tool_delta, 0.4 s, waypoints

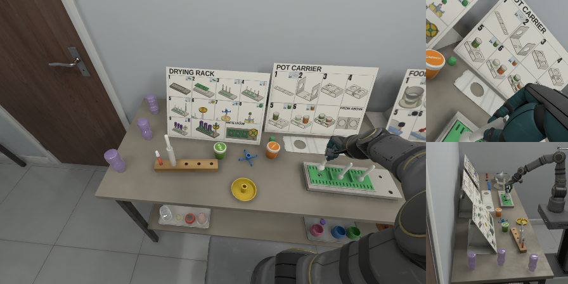R 385 533 386, -1 100 0, 22 1 97, 0, tips 11 31 104, 14 48 105, 5 38 53. Base. Head 5 50. Camera 680, 0 77 64, 100 0 0

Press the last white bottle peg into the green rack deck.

R481502514500499500500t506528486i506471483m500500500 B500500500 E500500
